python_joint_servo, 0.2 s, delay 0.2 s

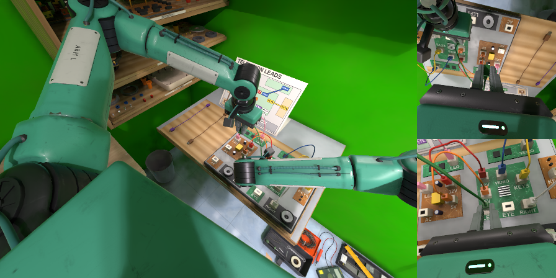R joints 82 2 -118 103 38 -88 -53, 529 53 92, 65 -13 -75, -19 -98 0, 13. L joints 111 41 -116 118 89 -68 65, 534 162 265, 17 -3 -99, 19 98 0, 13. Torso joints 757. Base. Head 32 50. Camera 122 43 703, 54 34 -77, 53 -85 0
right.servo_j([1.434, 0.033, -2.062, 1.799, 0.669, -1.532, -0.928])
right.gripper.move(0.013)
left.servo_j([1.941, 0.711, -2.029, 2.059, 1.559, -1.183, 1.129])
left.gripper.move(0.013)
torso.move(0.757)
base.move(0.000, 0.000, 0.000)
head.move(0.560, 0.868)

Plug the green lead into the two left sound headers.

right.servo_j([1.429, 0.027, -2.070, 1.794, 0.657, -1.537, -0.922])
right.gripper.move(0.000)
left.servo_j([1.937, 0.712, -2.030, 2.056, 1.555, -1.181, 1.127])
left.gripper.move(0.000)
head.move(0.560, 0.867)
